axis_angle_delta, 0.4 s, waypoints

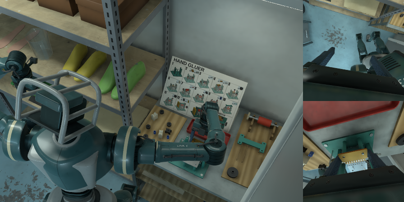R 303 -500 81, -38 14 -91, -35 -94 0, 79. L 229 221 432, 0 0 -100, -34 -94 0, 110. Base. Camera -501 -402 1421, 61 10 -79, 14 -99 -2

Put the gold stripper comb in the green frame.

right position: 0.0 0.0 -0.5; gripper: 7.4
left position: 0.0 0.0 0.0
base: 0.0 0.0 0.0
